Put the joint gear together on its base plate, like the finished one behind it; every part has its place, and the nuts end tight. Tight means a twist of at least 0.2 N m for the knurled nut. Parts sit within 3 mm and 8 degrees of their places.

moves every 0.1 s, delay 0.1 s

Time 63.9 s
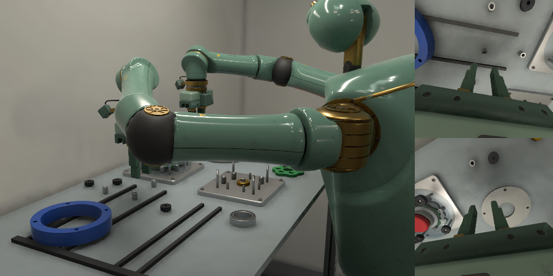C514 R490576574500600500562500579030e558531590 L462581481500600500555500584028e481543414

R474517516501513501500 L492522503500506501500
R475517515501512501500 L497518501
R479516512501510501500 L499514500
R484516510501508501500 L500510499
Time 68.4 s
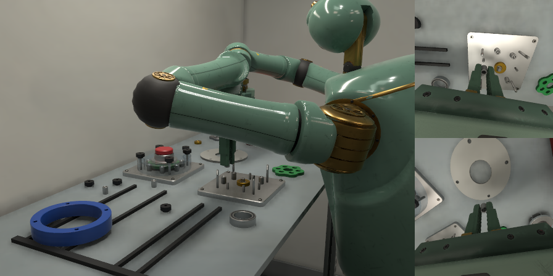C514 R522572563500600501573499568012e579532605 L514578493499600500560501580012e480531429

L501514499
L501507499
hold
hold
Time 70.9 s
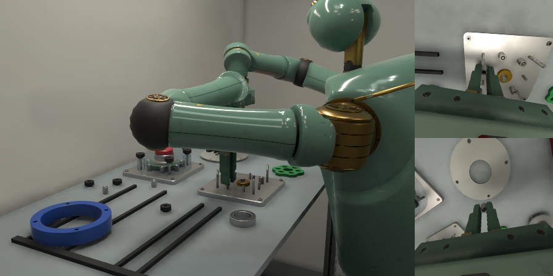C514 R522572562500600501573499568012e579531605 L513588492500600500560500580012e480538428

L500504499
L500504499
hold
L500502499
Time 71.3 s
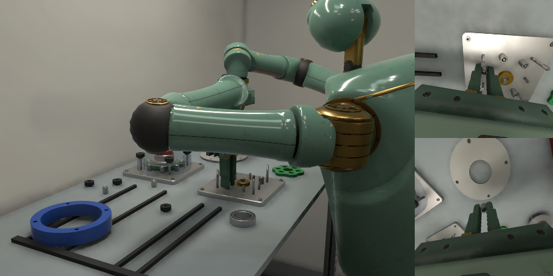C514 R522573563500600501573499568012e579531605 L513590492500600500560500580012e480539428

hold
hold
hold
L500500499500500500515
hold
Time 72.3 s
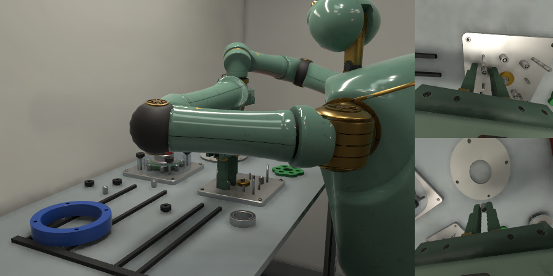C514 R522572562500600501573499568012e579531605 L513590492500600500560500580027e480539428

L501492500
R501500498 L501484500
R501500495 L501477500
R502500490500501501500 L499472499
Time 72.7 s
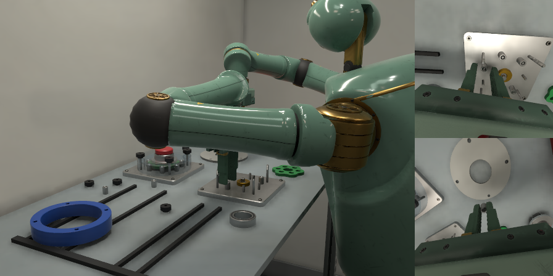C514 R522573562500600501573499568012e578532604 L513584492500600500560500580027e480534428

R502500484 L490469499e503482495
R503500478500502500500 L479471500
R503500472500503499500 L466483500
R504500468500503500500 L456495500
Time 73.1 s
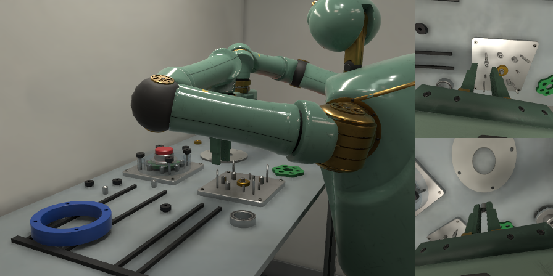C514 R523573553500600501575499566012e574532602 L505573492500600501560500580027e481529424

R504499467500503500500 L453501499
R504499468499503500500 L454502498e498512493
R504498468499503500500 L453502499
R504498468500503500500 L451503499
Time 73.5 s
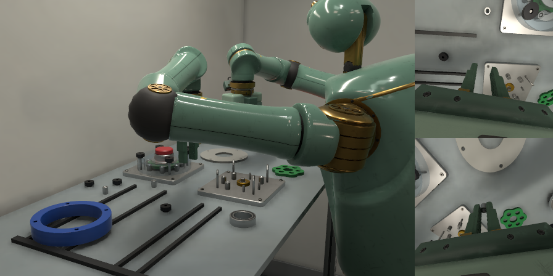C514 R525573539500600501578499562012e565533597 L485574491501600500560499580027e480534421

R504498467500503500500 L453501500
R505500467499503500500 L455500501
R504500467499503500500 L454500501e499509511
R504500467499503500500e479505478 L453501500
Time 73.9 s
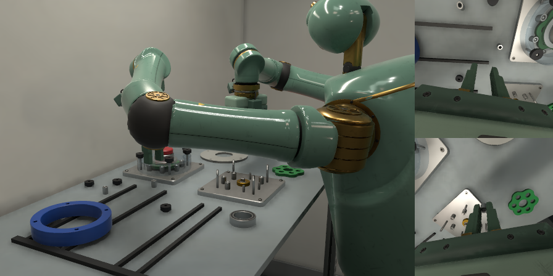C514 R527573525500600501581499558012e557533589 L464574492501600500561499580027e480536423

R504499467500503500500 L453502500
R504501470500503500500 L454504500
R503509477 L460507501
R503518483499501500500 L468512501
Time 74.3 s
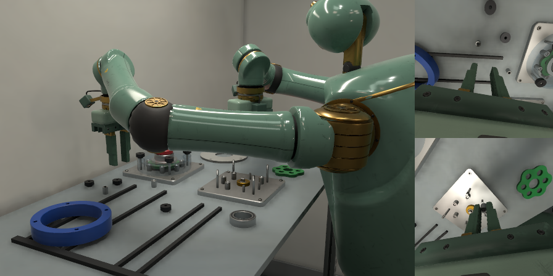C514 R528574512500600501584499555012e549535579 L445576491501600500560499580027e479539431

R501520491 L481520501
R500518497 L492524501
R501514500e500513501 L499521501
R501511500 L501515500
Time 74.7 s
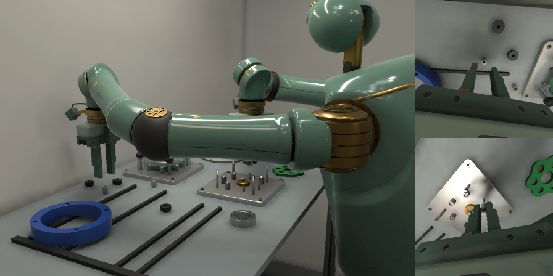C514 R528582510500600501584499555012e547541578 L440585492500600500561500580027e479545433

R501505500 L501508500
R501501500
hold
hold
R500500500
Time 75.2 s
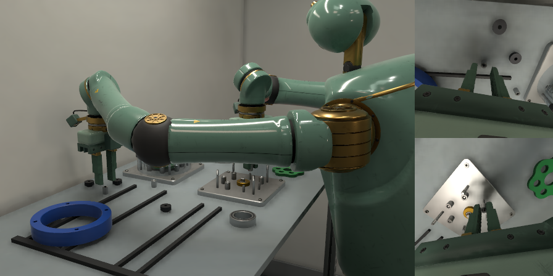C514 R529584510500600501584500555012e548542579 L440587492500600500560500580027e479546433

R500501500
R500503500
R500504499
R501504499
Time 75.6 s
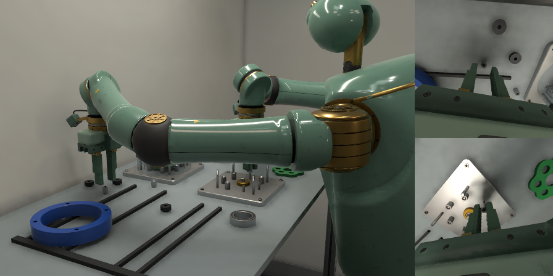C514 R528585510500600501584500555012e548543579 L440587492500600500560500580027e479546433

R501505499
R501505500
R501506499
R500505499
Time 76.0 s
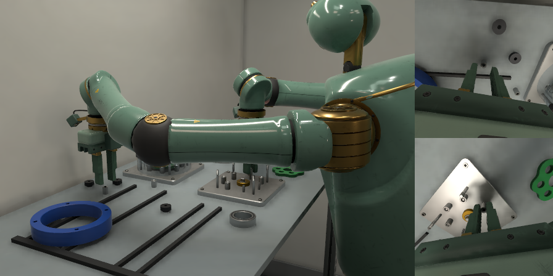C514 R528587510500600501584499555012e548545579 L440587492500600500560500580027e479546433

R500505499
R500504499
R500503499
R500502499
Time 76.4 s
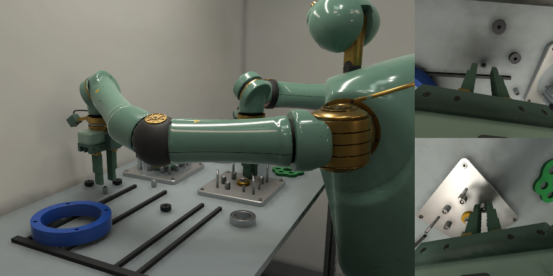C514 R528589510500600501584499555012e548546579 L440587492500600500560500580027e479546433

R501502499
hold
hold
L500502500
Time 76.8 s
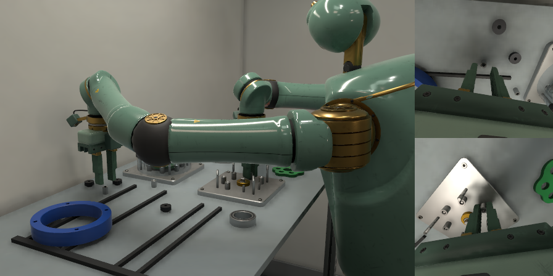C514 R528589510500600501584500555012e548546579 L440587492500600500560500580027e479546433

L500504500
L500507500
L500509500
L500509500
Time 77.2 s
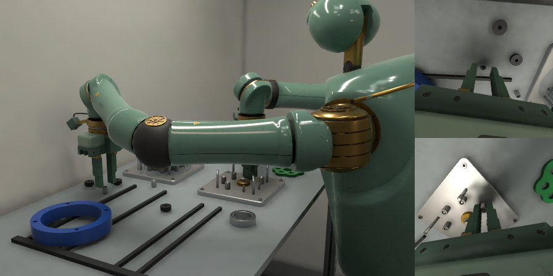C514 R528589510500600501584500555012e548546579 L440590492500600500560500580027e480548433

L499508500
L499506500
L500504500
hold
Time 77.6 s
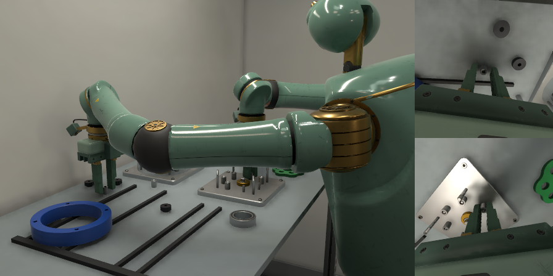C514 R528589510500600501584500555012e548546579 L440593492500600500560500580027e480550433

hold
L500499499500500500473
hold
hold
hold
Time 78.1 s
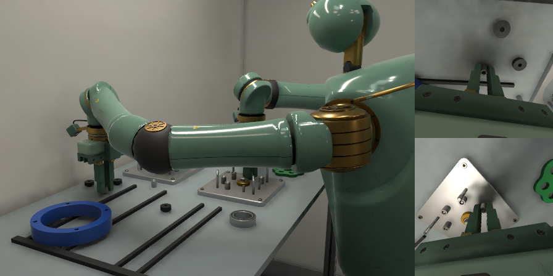C514 R528589510500600501584500555012e548546579 L440593492500600500560500580012e480550433

hold
hold
R501501499500500500515
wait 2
R500499500
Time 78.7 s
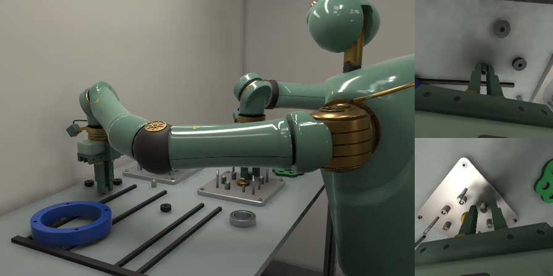C514 R528590510500600501584500555027e548546579 L439593492500600500560500580012e480550433

hold
hold
hold
R501493500 L501493500
R501485499 L501485499
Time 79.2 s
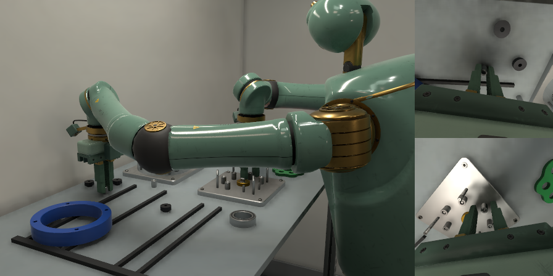C514 R528589510500600501584500555027e548545579 L440592492500600500560500580012e480549433

R501476499 L501477499
R501470501e500483499 L502471499
R500469512500502500500 L506464499
R499472524500504500500 L512460499500501500500
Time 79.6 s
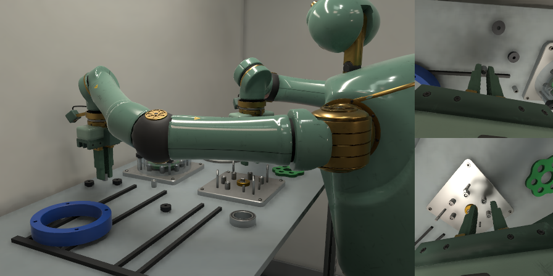C514 R528577512500600501584500554027e548538579 L440580492500600500560500580012e479542433

R497484536500504500500 L526472500500503500500
R496496543500505500500 L540488501499504500500
R495501547501506500500 L546498501499505499500
R496501546501506500540 L548500501500505498500e500499486
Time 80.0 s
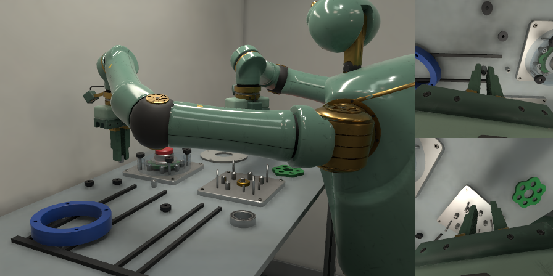C514 R526574529500600500588500547027e559535592 L455573492498600500565501576012e480537427

R496500546501506500540 L549500500500505499500
R495500547500506500540e529501522 L550500500500506499500
R495499546500505500537 L550500499500506499500
R495500546501505500500 L549501499500505499500
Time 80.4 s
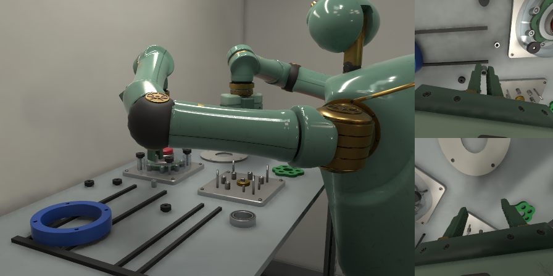C514 R524574549500600500592500540074e571535601 L475573492499600501571501571012e480535422

R495500547501506500500 L549501499500505499500
R495501546501506500500 L548501500499505499500e500497504
R495501548501506500500 L549500500499506499500
R495501548501506500500 L550500501500506499500
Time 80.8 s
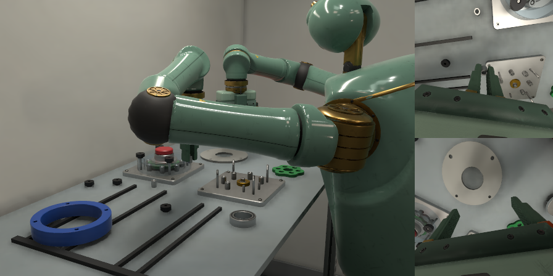C514 R521574569501600500595499532104e582534606 L496573492499600500576501565012e480533423

R496500547501506501500 L550500500500505499500
R496499546501506501500 L550500499500505499500
R496500546501506500500 L549500499500505499500e502493520
R494501546500506500500e505502502 L549500500500505499500
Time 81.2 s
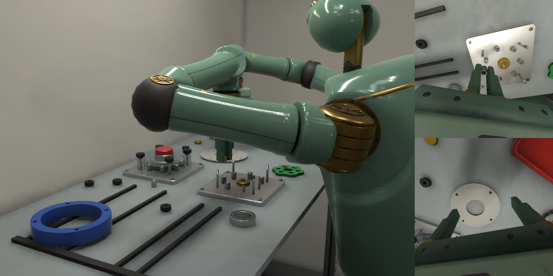C514 R519574589500600500597500523104e588533609 L516573492499600500580501559012e481528430

R494501547501506500500 L546503500500505499500
R494501548501506500500 L539508500500505499500
R493499546501505501500 L524515500
R493500546501505501500 L511522500
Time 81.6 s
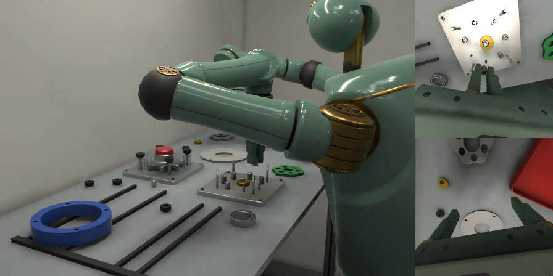C514 R517575610500600500599500515104e588533609 L532577492499600500584501554012e482527440

R493501545501506500500 L502521500
R494501544501506500500 L500515499
R495504541501505500500 L501507499e498511500
R496510536501505500500
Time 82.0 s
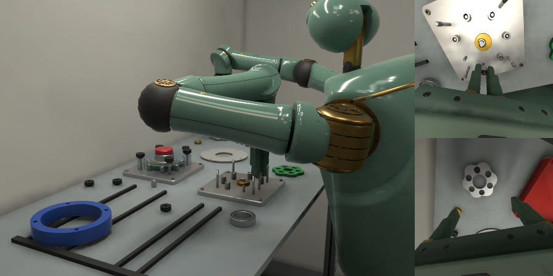C514 R514576629500600500600500506104e581532606 L532584492500600500584500554012e481533441

R497518522
R498522509
R498519501
R498514498
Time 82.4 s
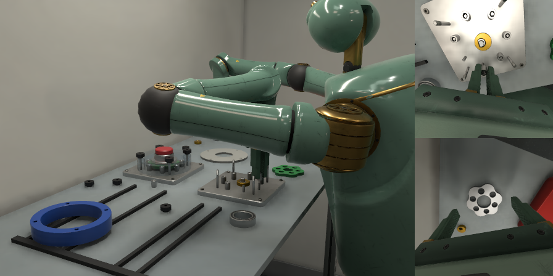C514 R513584635501600500600499504104e578536605 L532584492500600500584500554012e481534441

R499507498
hold
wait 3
L500500500
L500501499
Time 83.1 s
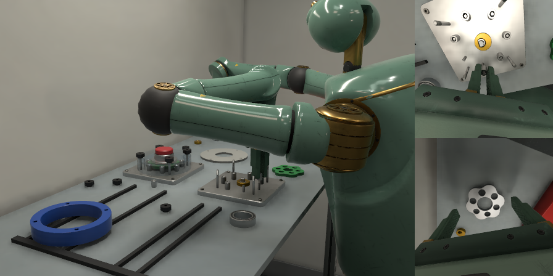C514 R513586635501600501600499504104e578537605 L532584492500600500584500554012e481534441

hold
L500502498
hold
L500501499
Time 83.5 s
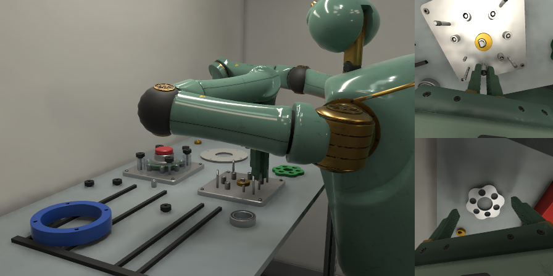C514 R513586635501600501600499504104e578537605 L532585492500600500584500554012e481535441

hold
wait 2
L501500499
L501501499
L501503499
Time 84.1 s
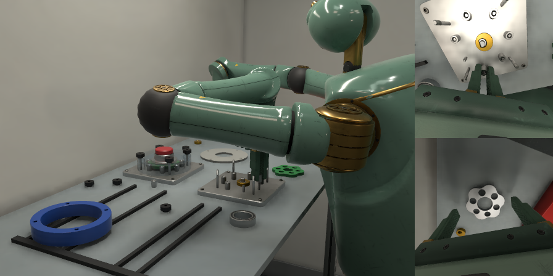C514 R513586635501600501600499504104e578537605 L532585492500600500584500554012e481535441

L501504499
L501505499
L501505499
L500505499
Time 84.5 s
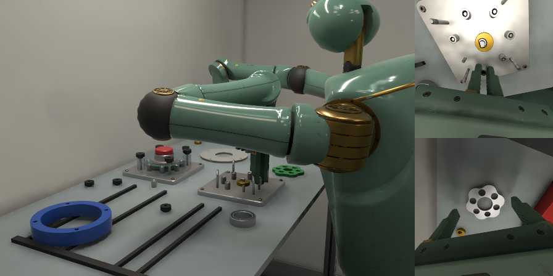C514 R513586635501600501600499504104e578537605 L532587491499600500584500554012e481537441

L500505500
L500505500
L501504500
hold
